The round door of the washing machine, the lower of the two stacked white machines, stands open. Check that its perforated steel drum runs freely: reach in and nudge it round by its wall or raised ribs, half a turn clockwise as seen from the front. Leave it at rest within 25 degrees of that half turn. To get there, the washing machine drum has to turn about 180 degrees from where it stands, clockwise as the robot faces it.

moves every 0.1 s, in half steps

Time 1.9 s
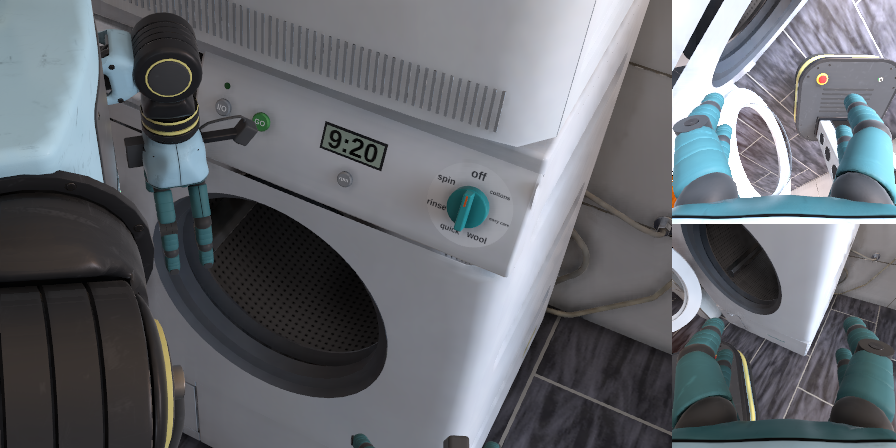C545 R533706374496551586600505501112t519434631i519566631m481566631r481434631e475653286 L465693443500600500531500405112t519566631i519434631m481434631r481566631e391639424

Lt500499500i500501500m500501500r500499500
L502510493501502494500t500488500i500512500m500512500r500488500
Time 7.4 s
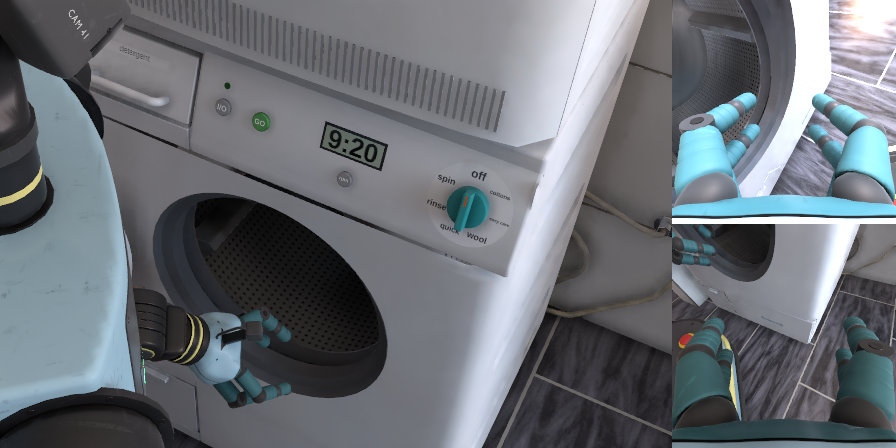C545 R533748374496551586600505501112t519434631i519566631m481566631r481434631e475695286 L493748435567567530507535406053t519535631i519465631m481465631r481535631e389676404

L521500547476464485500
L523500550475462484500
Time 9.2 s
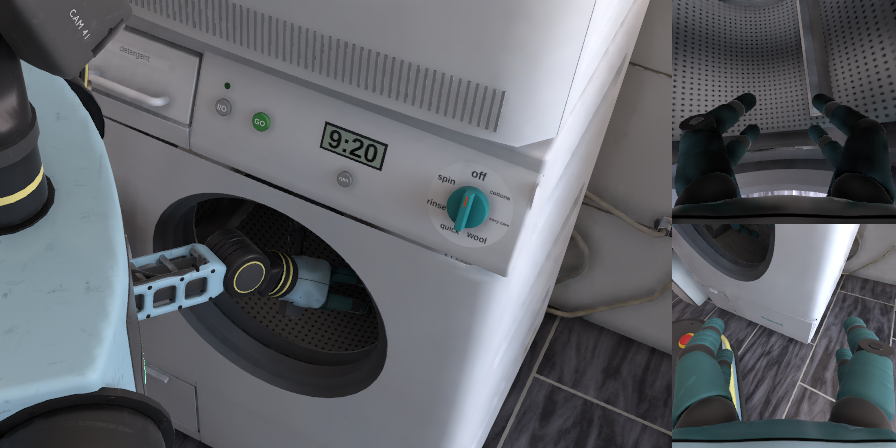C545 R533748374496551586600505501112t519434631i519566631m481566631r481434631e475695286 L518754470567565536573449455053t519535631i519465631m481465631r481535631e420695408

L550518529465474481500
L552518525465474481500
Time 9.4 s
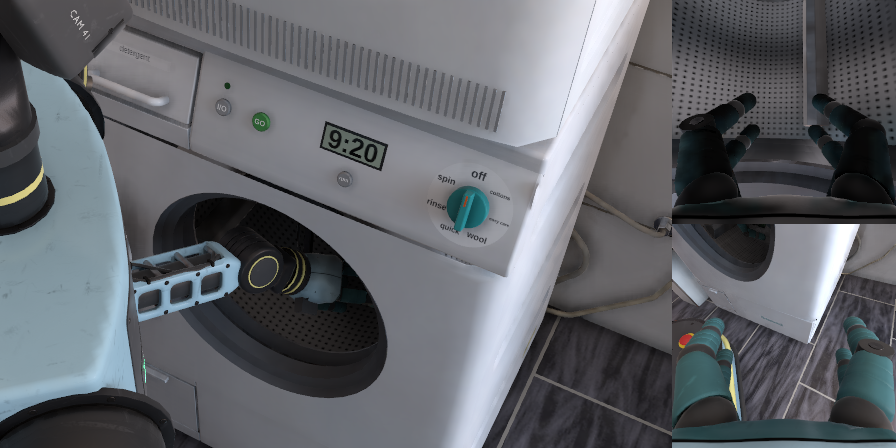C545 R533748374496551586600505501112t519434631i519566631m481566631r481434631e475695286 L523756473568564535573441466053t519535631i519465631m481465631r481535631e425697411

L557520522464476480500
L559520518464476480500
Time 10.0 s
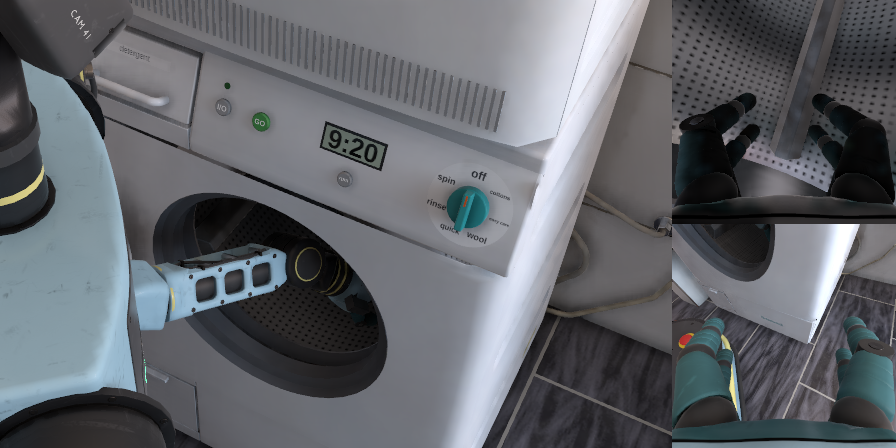C545 R533748374496551586600505501112t519434631i519566631m481566631r481434631e475695286 L539762476573563528565424503053t519535631i519465631m481465631r481535631e441698417

L550520497472486486500
L542516496479488489500
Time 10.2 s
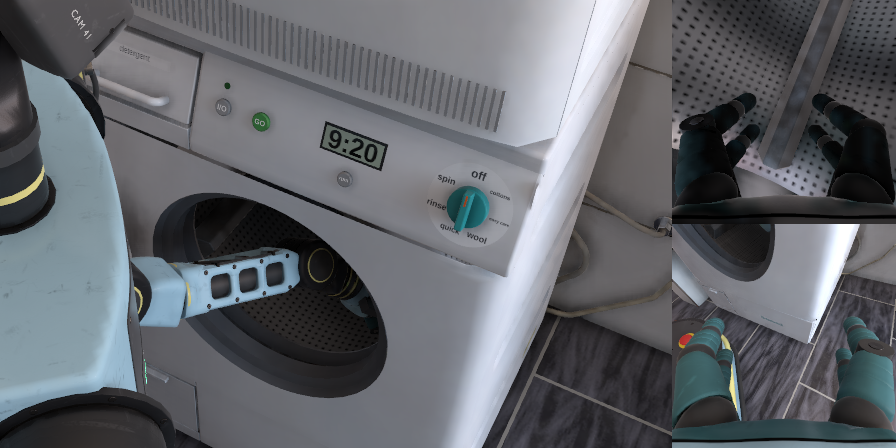C545 R533748374496551586600505501112t519434631i519566631m481566631r481434631e475695286 L543764475574562526561422512053t519535631i519465631m481465631r481535631e445698420

L528510496487492493500
hold
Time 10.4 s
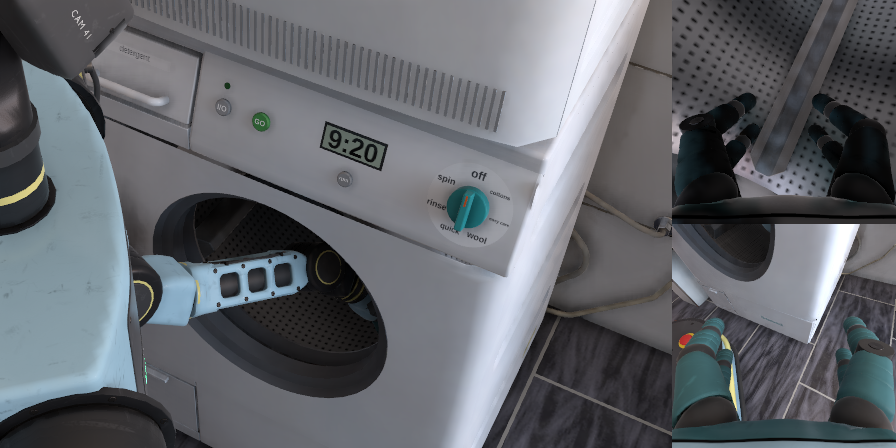C545 R533748374496551586600505501112t519434631i519566631m481566631r481434631e475695286 L546765475575561526559421516053t519535631i519465631m481465631r481535631e448698421

hold
hold
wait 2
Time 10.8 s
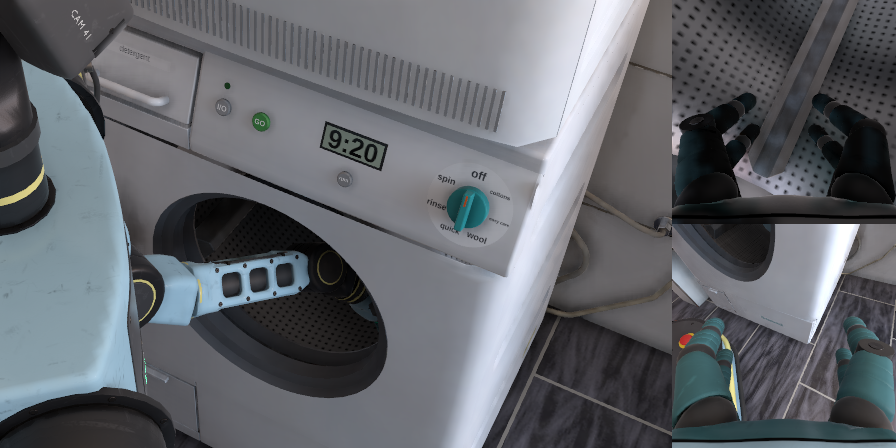C545 R533748374496551586600505501112t519434631i519566631m481566631r481434631e475695286 L546765475575561526559421517053t519535631i519465631m481465631r481535631e449698421

L494508502502504506500
L486520505507506512500
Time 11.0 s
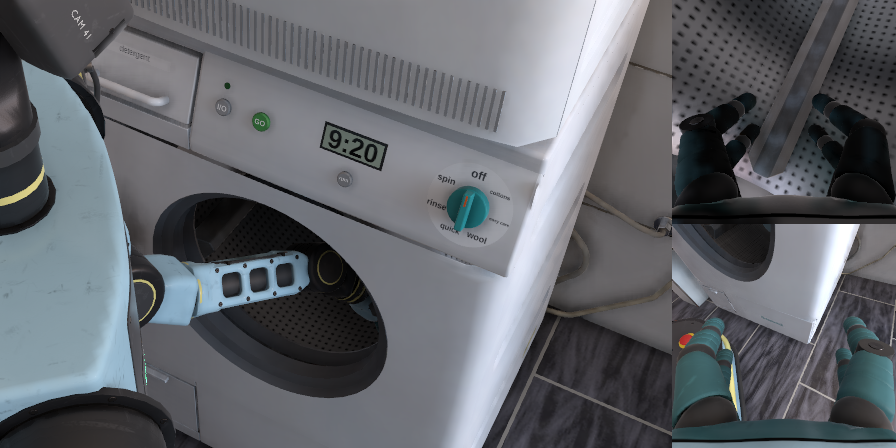C545 R533748374496551586600505501112t519434631i519566631m481566631r481434631e475695286 L546765475575562525560421516053t519535631i519465631m481465631r481535631e449698421

L477534513511508521500
L469544516516508528500
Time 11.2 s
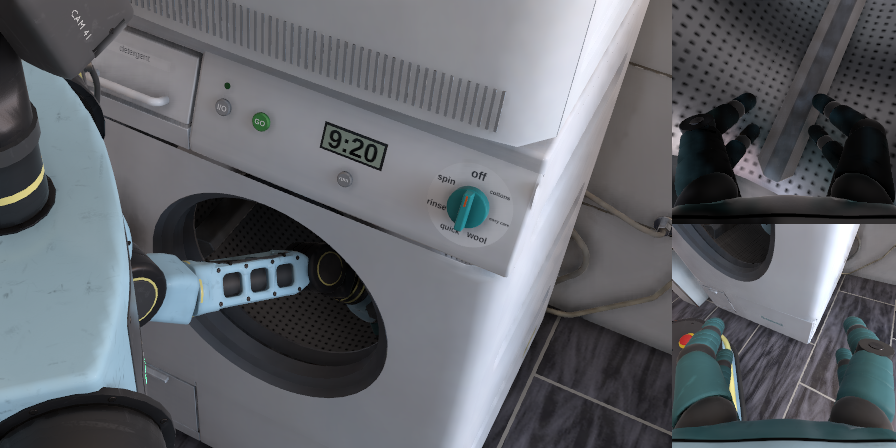C545 R533748374496551586600505501112t519434631i519566631m481566631r481434631e475695286 L544768476572565525564424512053t519535631i519465631m481465631r481537631e450697422

L460550520520510535500
L453558524520512540500r500494500
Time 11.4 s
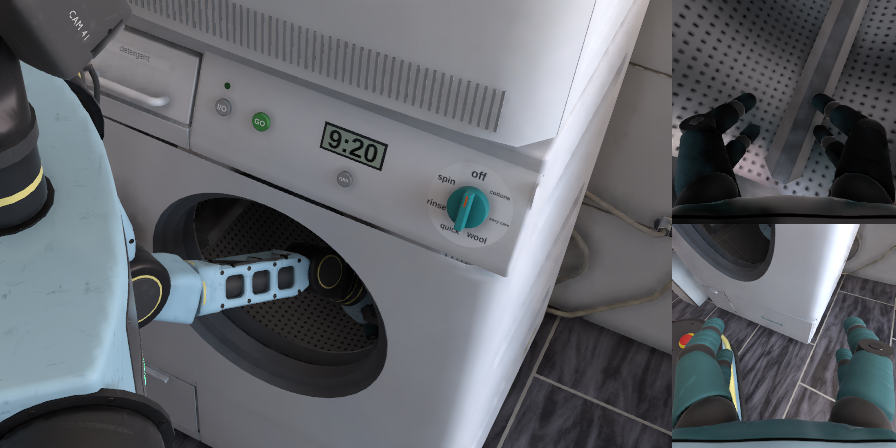C545 R533748374496551586600505501112t519434631i519566631m481566631r481434631e475695286 L541772478567569527571429507053t519535631i519465631m481465631r481540631e451697422

L447556526520512543500r500493500
L445550527521512544500r500492500
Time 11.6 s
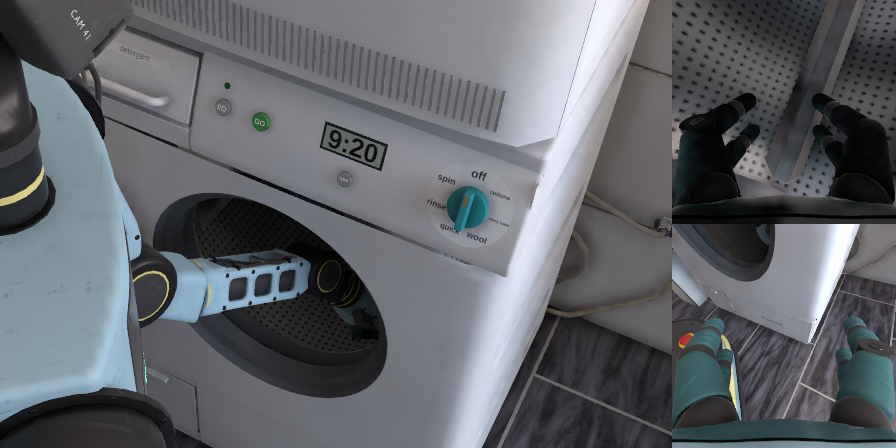C545 R533748374496551586600505501112t519434631i519566631m481566631r481434631e475695286 L537777480559575529579438500053t519535631i519465631m481465631r481539631e452697423

L441544528521512544500t500501500r500493500e513496510
L438540530521512544500r500493500
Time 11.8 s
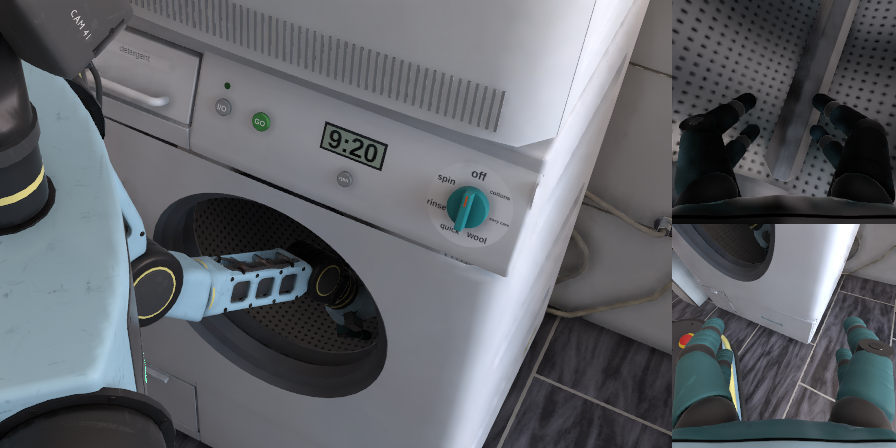C545 R533748374496551586600505501112t519434631i519566631m481566631r481434631e475695286 L532781482551580532586449493053t519535631i519465631m481465631r481536631e454697424

L434534533520512545500
L433528534520510545500
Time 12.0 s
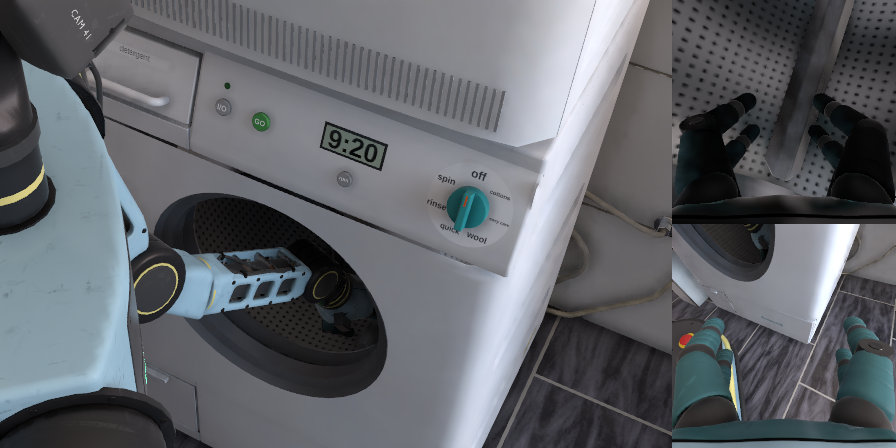C545 R533748374496551586600505501112t519434631i519566631m481566631r481434631e475695286 L526785485541584535591461487054t519535631i519465631m481465631r481535631e454696425

L432522532518510547500r500496499
L430516534518510547500
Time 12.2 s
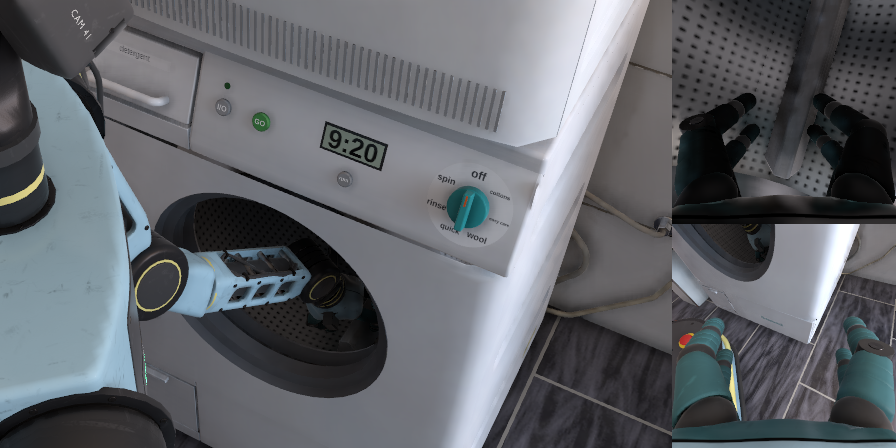C545 R533748374496551586600505501112t519434631i519566631m481566631r481434631e475695286 L520787488531587539595474482054t519535631i519465631m481465631r481534631e455696426

L431510535518508547500
L430504536518508547500
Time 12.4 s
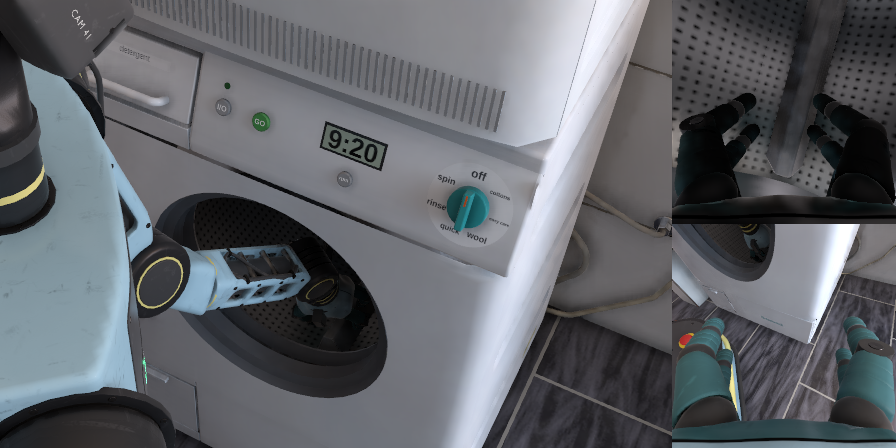C545 R533748374496551586600505501112t519434631i519566631m481566631r481434631e475695286 L514788491521588543597488478054t519535631i519465631m481465631r481534631e455696427

L428498535518508547500r500498500
L428494535518508547500
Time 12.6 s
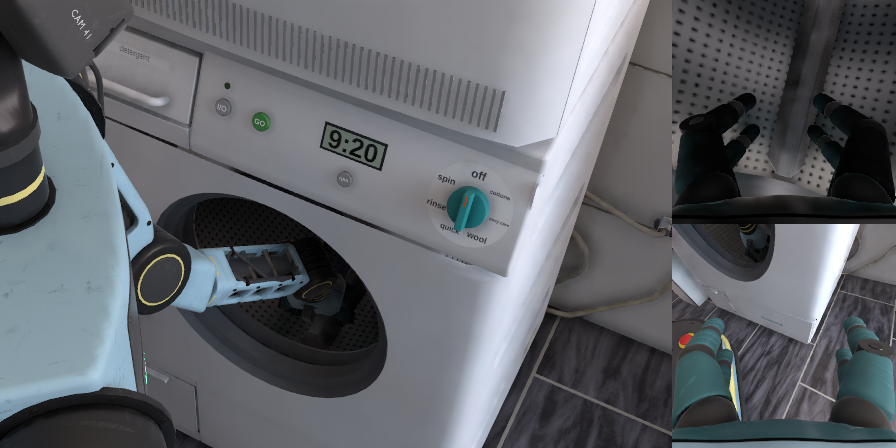C545 R533748374496551586600505501112t519434631i519566631m481566631r481434631e475695286 L508788494510588547597502476054t519535631i519465631m481465631r481534631e455696428

L430488534518508547500
L432484532518506547500r500498500
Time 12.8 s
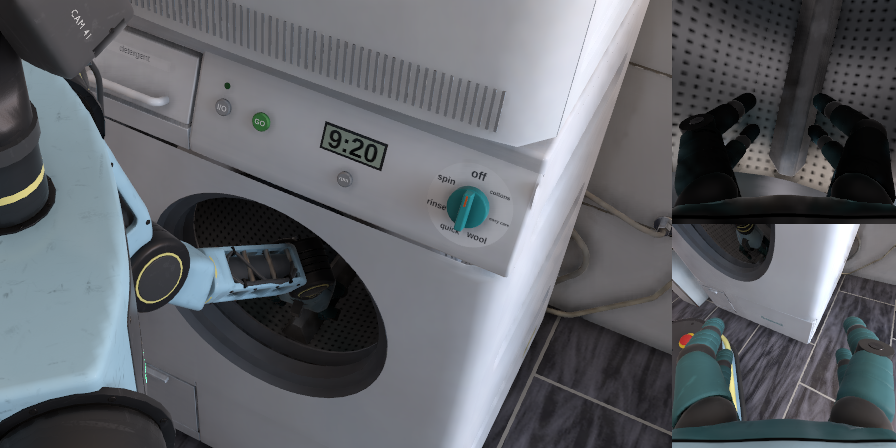C545 R533748374496551586600505501112t519434631i519566631m481566631r481434631e475695286 L502787497500586551595516474054t519535631i519465631m481465631r481534631e455696429

L433478531518506547500
L433472531517506548500
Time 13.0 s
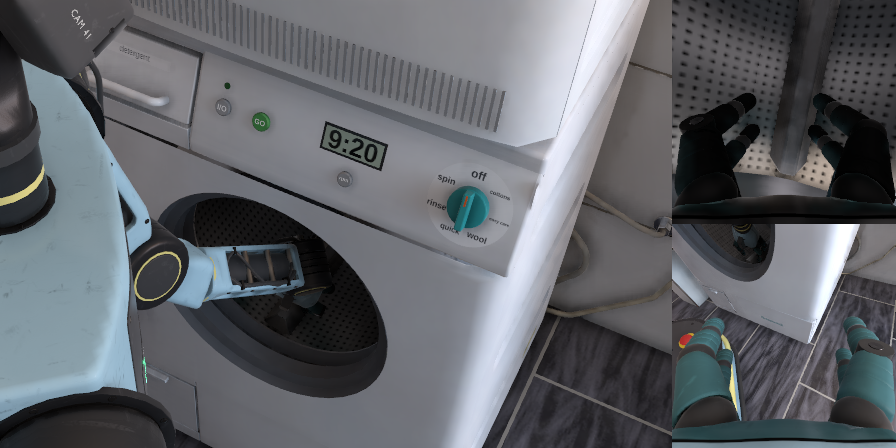C545 R533748374496551586600505501112t519434631i519566631m481566631r481434631e475695286 L496786500489582556592530473054t519535631i519465631m481465631r481535631e454696430

L436466532517506548500
L438462530517504548500
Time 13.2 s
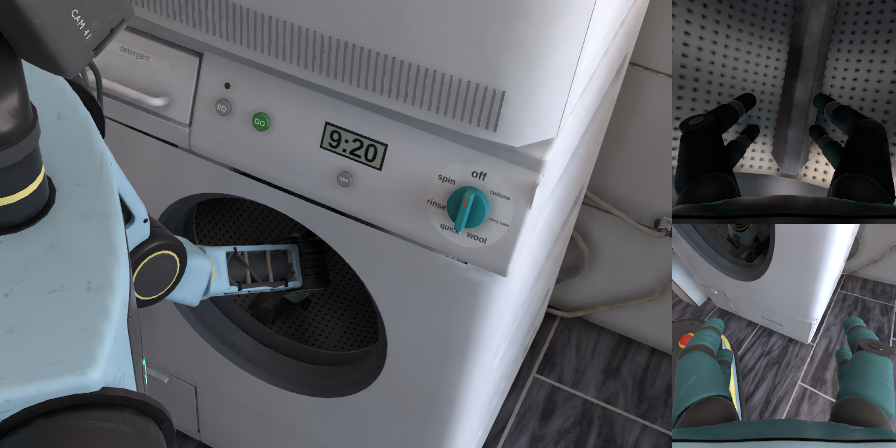C545 R533748374496551586600505501112t519434631i519566631m481566631r481434631e475695286 L490783503479577560586544473054t519535631i519465631m481465631r481536631e454696430

L441458528518504547500
L444454525517504545500
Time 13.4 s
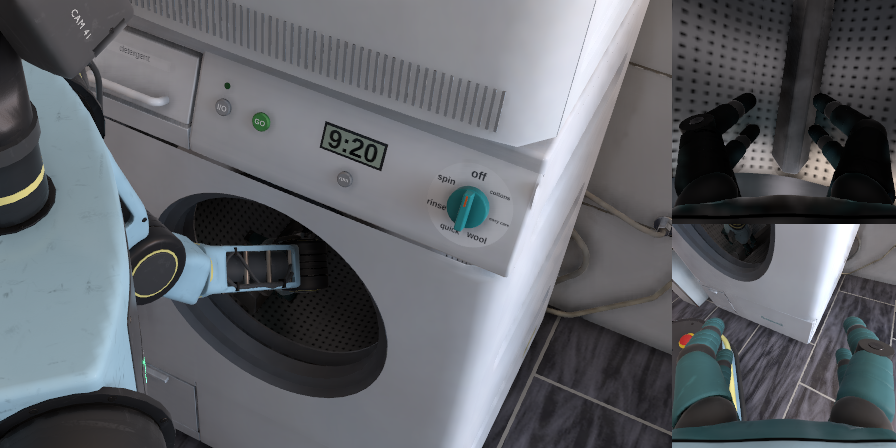C545 R533748374496551586600505501112t519434631i519566631m481566631r481434631e475695286 L485780505470571564579556475054t519535631i519465631m481465631r481535631e453696431

L448448525518504547500
L450444523517504548500
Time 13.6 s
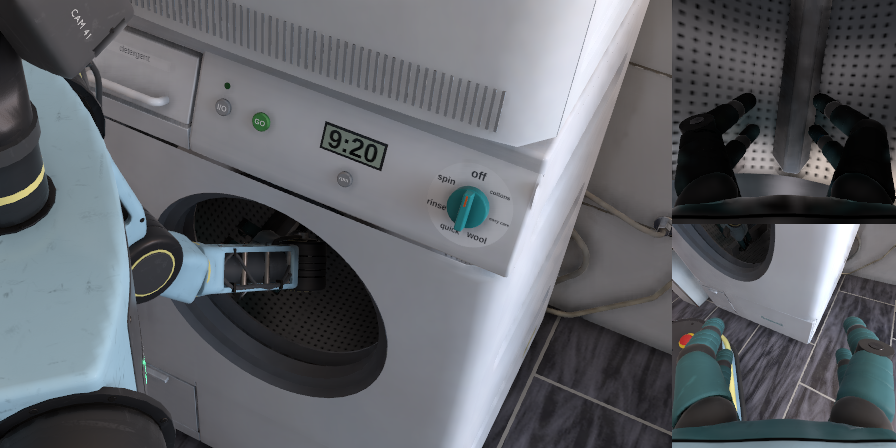C545 R533748374496551586600505501112t519434631i519566631m481566631r481434631e475695286 L480775508462563568570567477054t519535631i519465631m481465631r481535631e452696432

L453440521517502548500
L457438520517502548500
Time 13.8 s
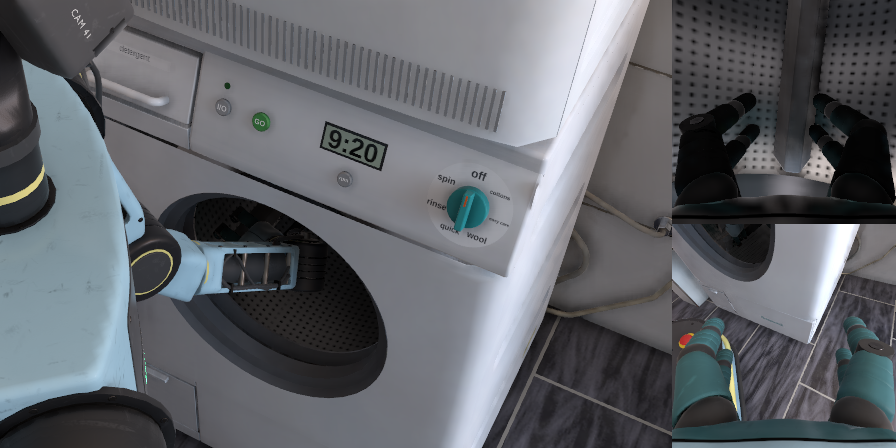C545 R533748374496551586600505501112t519434631i519566631m481566631r481434631e475695286 L476770510455554571560577479054t519535631i519465631m481465631r481535631e452696433

L461434518518502547500
L467432516518502547500
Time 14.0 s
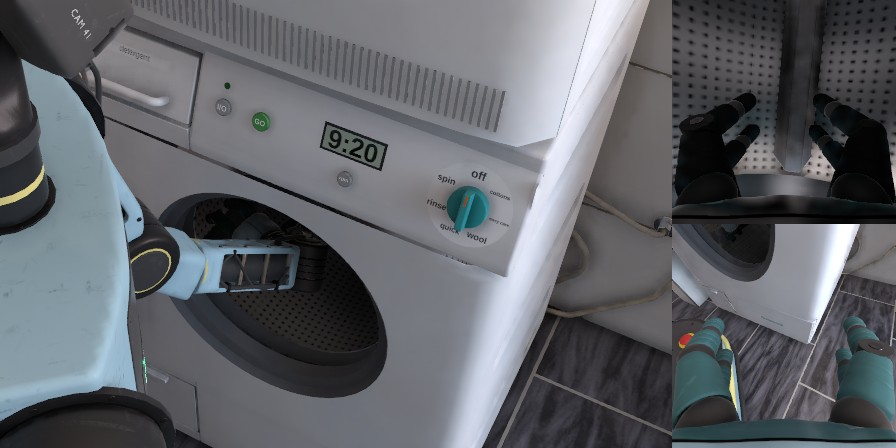C545 R533748374496551586600505501112t519434631i519566631m481566631r481434631e475695286 L473765512449544574549586483054t519535631i519465631m481465631r481535631e451696433

L470430513518502547500
L475428509518502547500
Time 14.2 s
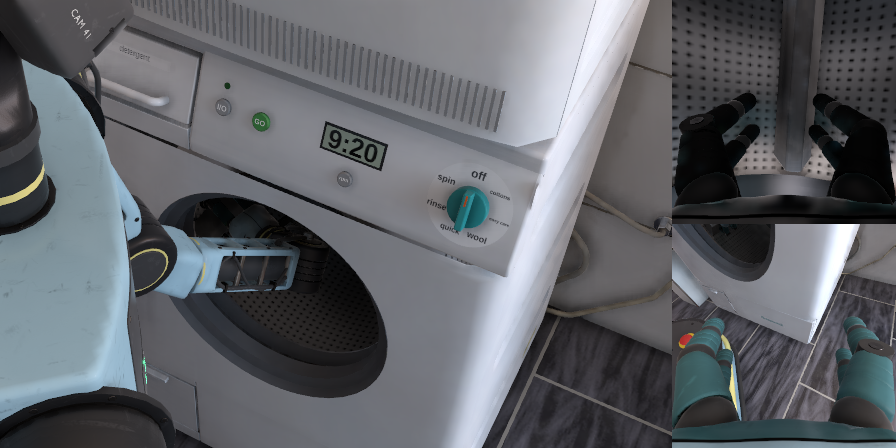C545 R533748374496551586600505501112t519434631i519566631m481566631r481434631e475695286 L470759513444533576537592487054t519535631i519465631m481465631r481535631e451696434

L479426506517502548500
L484424505517502548500
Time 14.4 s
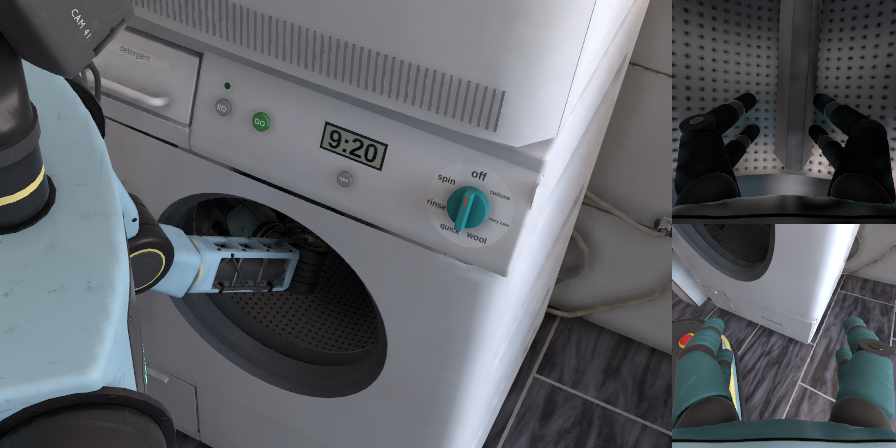C545 R533748374496551586600505501112t519434631i519566631m481566631r481434631e475695286 L468752514441521578524597492054t519535631i519465631m481465631r481535631e450696434

L490422503519502548500
L493422500519502548500
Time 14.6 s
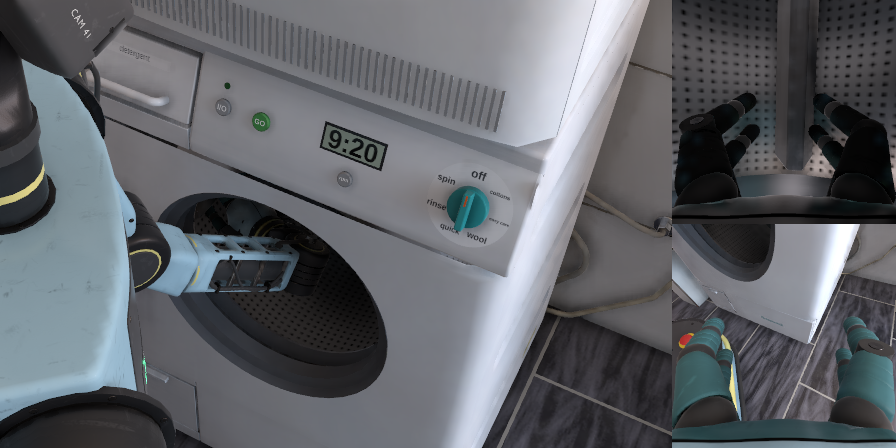C545 R533748374496551586600505501112t519434631i519566631m481566631r481434631e475695286 L467746514440509579510599496054t519535631i519465631m481465631r481535631e449696435

L498422497518502547500
L502422496518502547500
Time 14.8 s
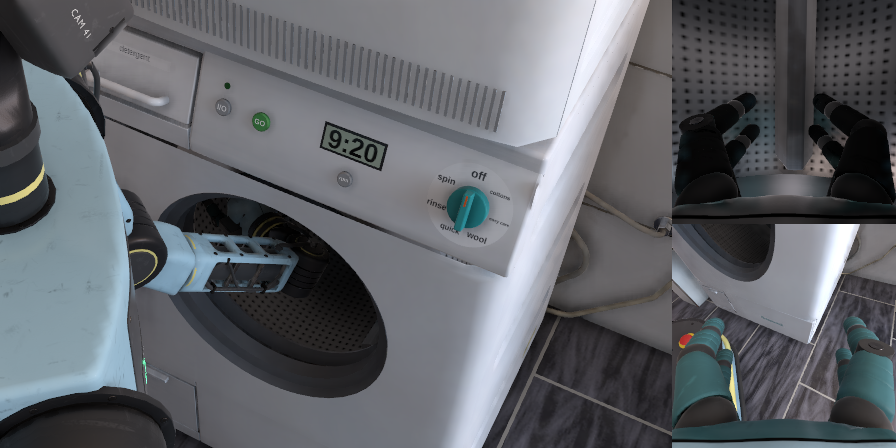C545 R533748374496551586600505501112t519434631i519566631m481566631r481434631e475695286 L467739514440497580496600501054t519535631i519465631m481465631r481535631e448696436

L510422493518502547500
L513424490518500547500
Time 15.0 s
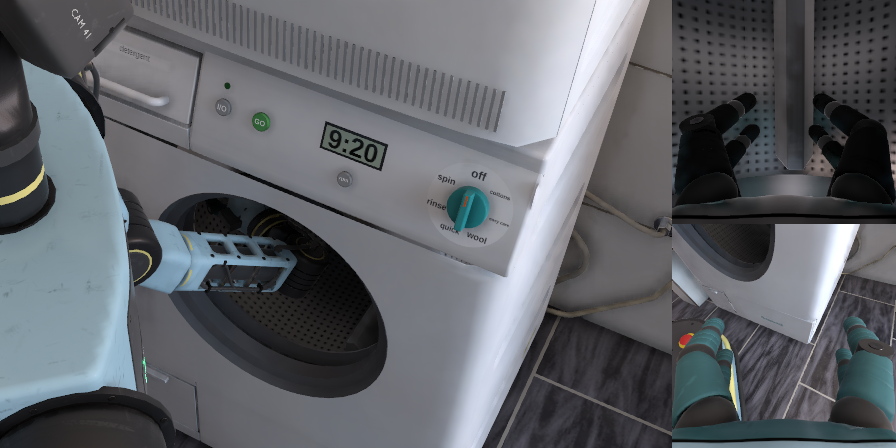C545 R533748374496551586600505501112t519434631i519566631m481566631r481434631e475695286 L468732514442485580483598506054t519535631i519465631m481465631r481535631e447696436

L516430488517500545500
L516436488516500541500
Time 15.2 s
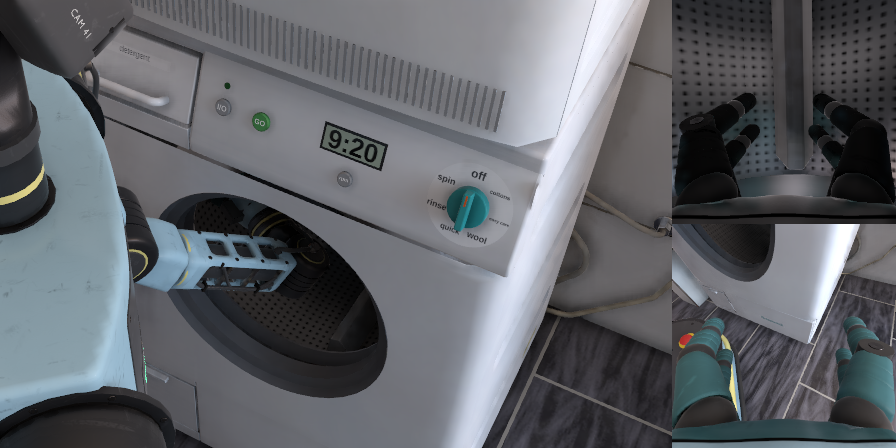C545 R533748374496551586600505501112t519434631i519566631m481566631r481434631e475695286 L469726513445473579470595511054t519535631i519465631m481465631r481535631e446696437

L517446487514500535500
L517454489510502530500
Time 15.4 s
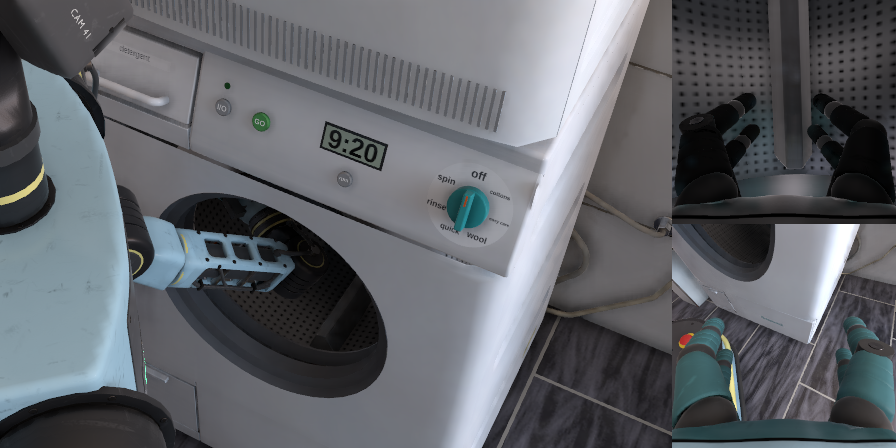C545 R533748374496551586600505501112t519434631i519566631m481566631r481434631e475695286 L471721512448465578460591515054t519535631i519465631m481465631r481534631e445696437

L514466492508502524500
L510476493506500518500r500500499
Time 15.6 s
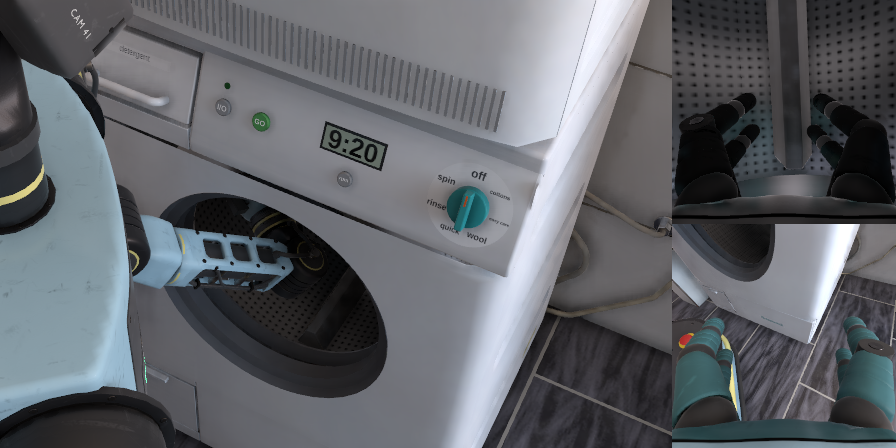C545 R533748374496551586600505501112t519434631i519566631m481566631r481434631e475695286 L472717511452459577454587517054t519535631i519465631m481465631r481533631e444696438

L505486494506500511500r500501500
hold
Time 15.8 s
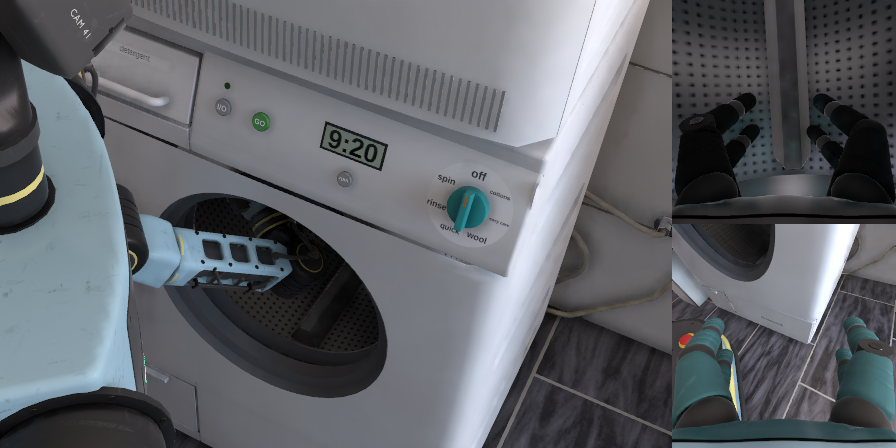C545 R533748374496551586600505501112t519434631i519566631m481566631r481434631e475695286 L473716510453456577450585519054t519535631i519465631m481465631r481533631e444696438

hold
Lr500501500
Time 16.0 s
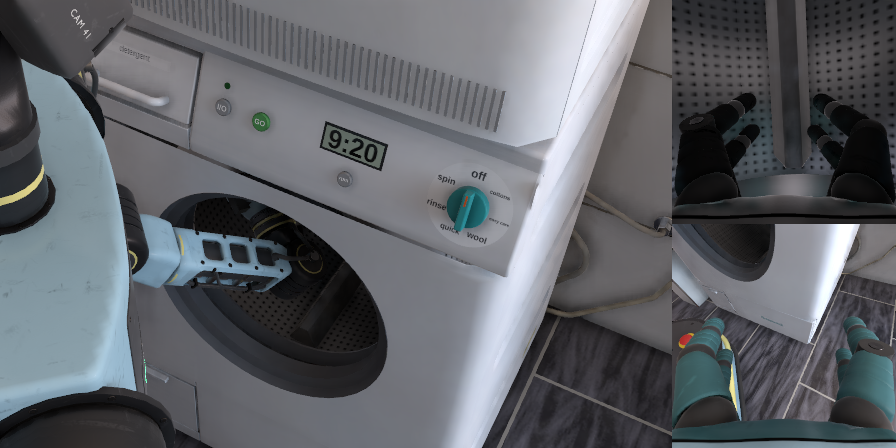C545 R533748374496551586600505501112t519434631i519566631m481566631r481434631e475695286 L473715510454455576449584519054t519535631i519465631m481465631r481534631e444696438

hold
hold
L507510492495502494500t500511500i500488500m500488500r500512500
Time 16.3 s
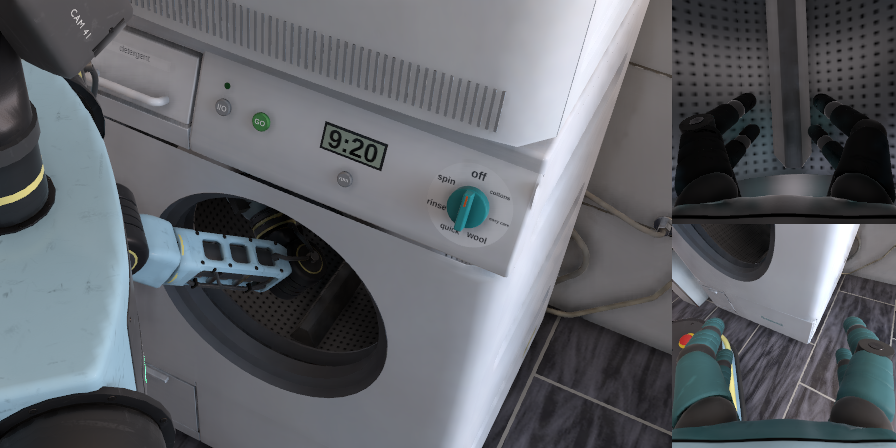C545 R533748374496551586600505501112t519434631i519566631m481566631r481434631e475695286 L473716510454455576450584519055t519536631i519465631m481465631r481535631e444696438

L515522481487504487500t500518500i500482500m500482500r500518500
L526538468479508479500t500515500i500484500m500484500
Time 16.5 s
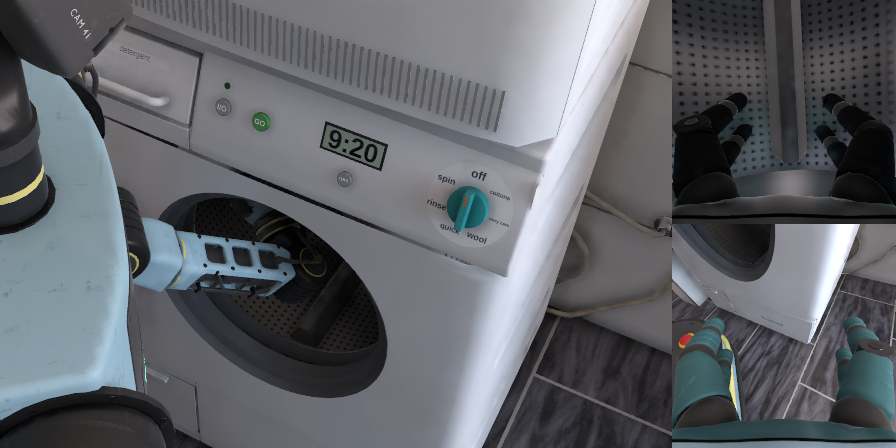C545 R533748374496551586600505501112t519434631i519566631m481566631r481434631e475695286 L475718508453460579453587516079t519549631i519453632m481453632r481547631e444696437

L530548457475510474500
L529554450471512469500
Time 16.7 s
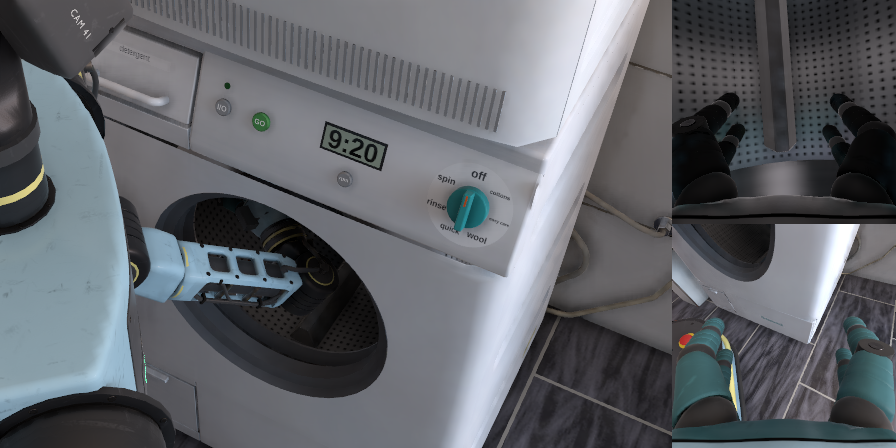C545 R533748374496551586600505501112t519434631i519566631m481566631r481434631e475695286 L477722505453470583461591511088t519552631i519448631m481448631r481552631e445697434

L524556446468512469500r500502500
L519556445468512469500
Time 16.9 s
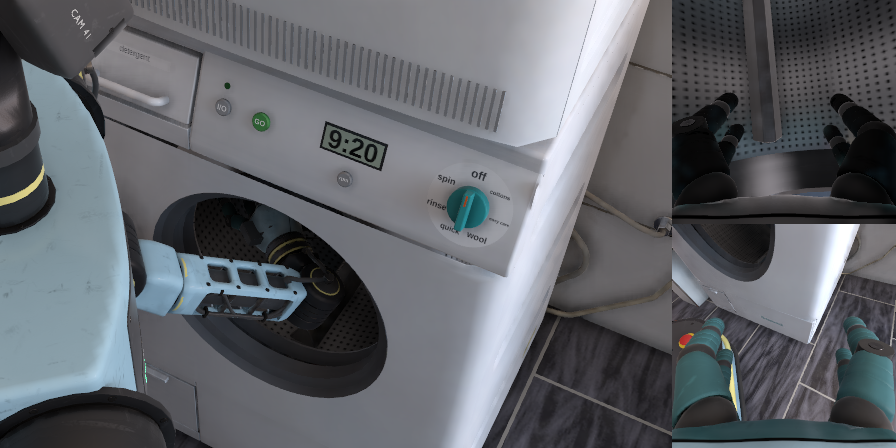C545 R533748374496551586600505501112t519434631i519566631m481566631r481434631e475695286 L479728500454482587470595503089t519553631i519448631m481448631r481553631e444698430

L513554442468512469500
L509552440470512468500
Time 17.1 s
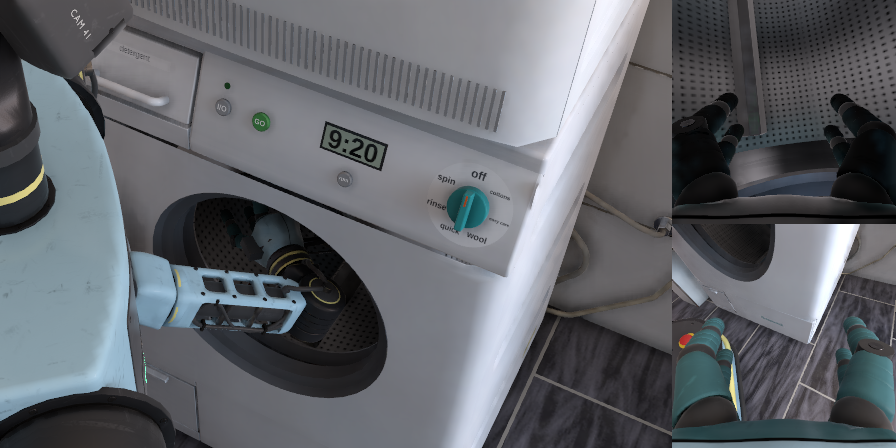C545 R533748374496551586600505501112t519434631i519566631m481566631r481434631e475695286 L481733495456495590479598495089t519553631i519448631m481448631r481553631e443698426

L504552439468512469500
L498552438468512469500
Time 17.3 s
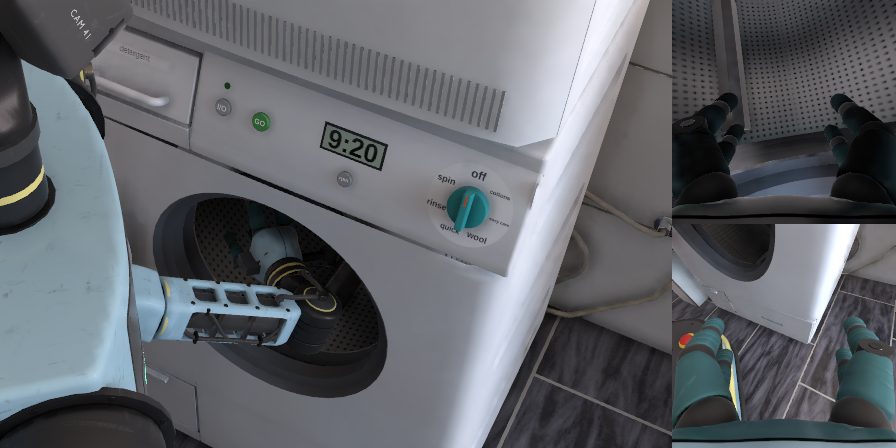C545 R533748374496551586600505501112t519434631i519566631m481566631r481434631e475695286 L481737490459507591487598487089t519553631i519448631m481447631r481553631e440699421

L495550438468512469500
L488548436468512469500
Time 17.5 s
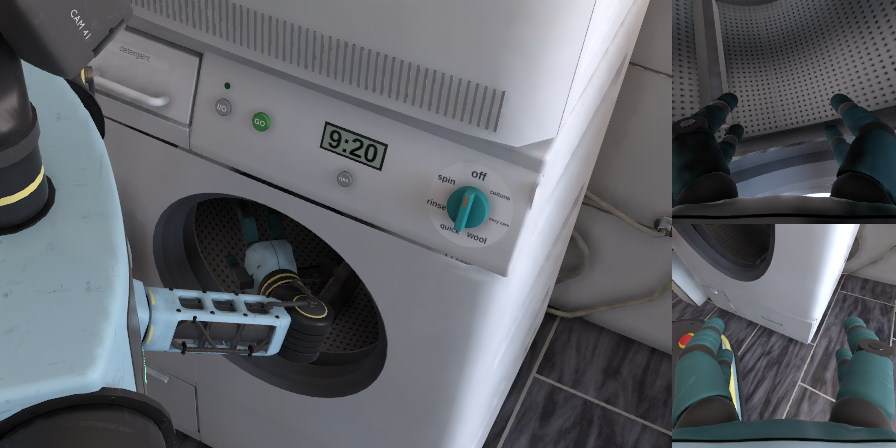C545 R533748374496551586600505501112t519434631i519566631m481566631r481434631e475695286 L481742485464519591496597478089t519553631i519448631m481447631r481553631e436699417

L486546435468512469500
L480546435468512469500
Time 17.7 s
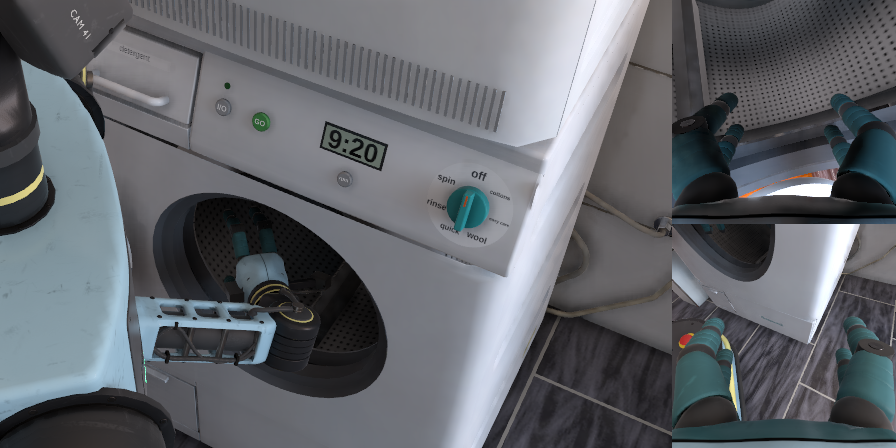C545 R533748374496551586600505501112t519434631i519566631m481566631r481434631e475695286 L480746479469531590504595469089t519553631i519448631m481447631r481553631e431698413

L476546433468512469500
L472544434470512470500
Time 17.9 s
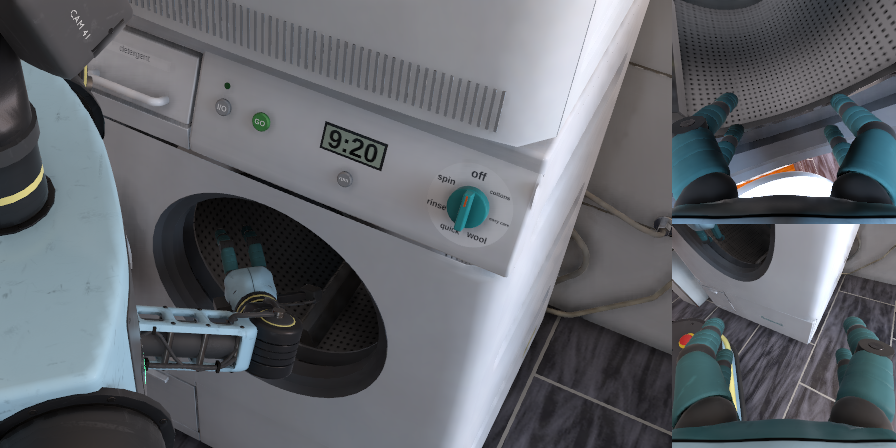C545 R533748374496551586600505501112t519434631i519566631m481566631r481434631e475695287 L478750474476542588511591460089t519553631i519447631m481447631r481553631e425697409

L468544432470512470500
L462542431468512469500
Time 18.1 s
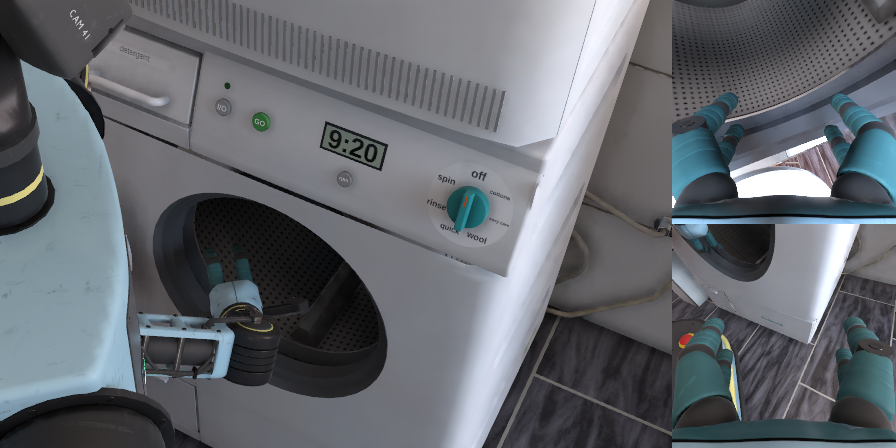C545 R533748374496551586600505501112t519434631i519566631m481566631r481434631e475695287 L475754468483551584517586451089t519553631i519447631m481447631r481553631e419695406

L459542430467512470500
L455542431467510470500
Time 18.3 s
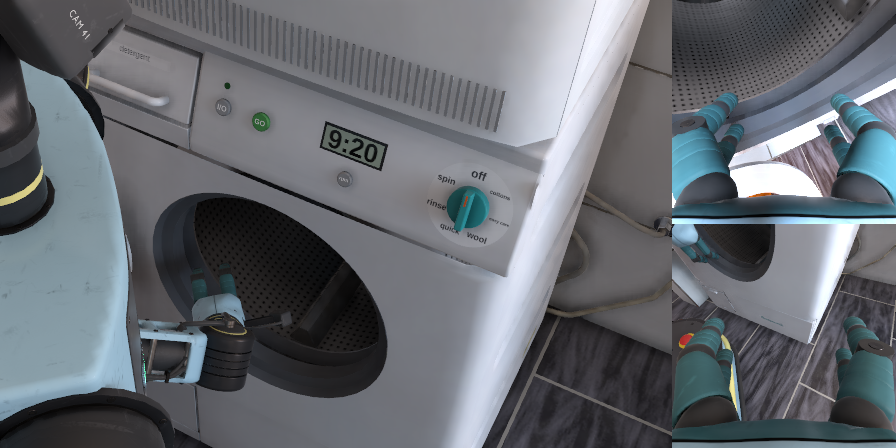C545 R533748374496551586600505501112t519434631i519566631m481566631r481434631e475695287 L472758462491560579523579443089t519553631i519447631m481447631r481553631e412692403

L452542431467510470500
L449540431467510470500
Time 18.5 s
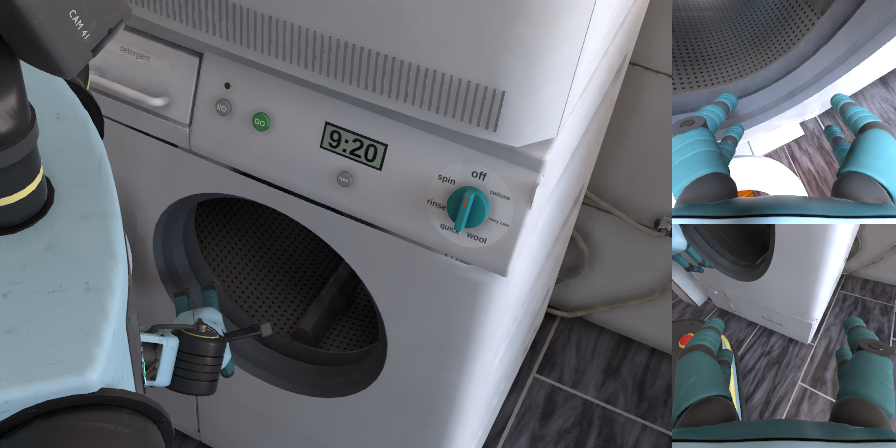C545 R533748374496551586600505501112t519434631i519566631m481566631r481434631e475695287 L468762456499568573527570435089t519553631i519447631m481447631r481553631e406688402

L448538432468510472500
L451534439471510475500e430454508
